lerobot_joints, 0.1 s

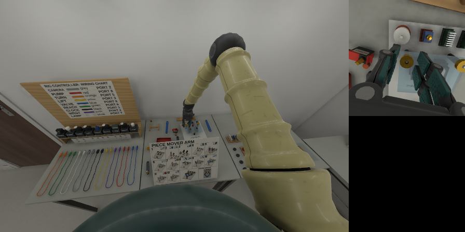R joints 113 1 7 88 -16 -26 21, 797 -175 73, 0 0 -100, -10 -100 0, 37. Torso joints 781. Base. Head -5 45. Camera 131 -8 852, 70 -6 -71, -9 -100 0
{"j1.pos": 113.3, "j2.pos": 1.4, "j3.pos": 6.8, "j4.pos": 88.3, "j5.pos": -15.7, "j6.pos": -26.1, "j7.pos": 21.2, "grip.pos": 33, "t1.pos": 781.1, "forward.pos": 0.0, "left.pos": 0.0, "turn_left.pos": 0.0, "pan.pos": -5.1, "tilt.pos": 45.0}

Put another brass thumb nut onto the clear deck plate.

{"j1.pos": 113.3, "j2.pos": 1.4, "j3.pos": 6.8, "j4.pos": 88.3, "j5.pos": -15.7, "j6.pos": -26.1, "j7.pos": 21.1, "grip.pos": 33, "t1.pos": 781.2, "forward.pos": 0.0, "left.pos": 0.0, "turn_left.pos": 0.0, "pan.pos": -5.1, "tilt.pos": 45.0}
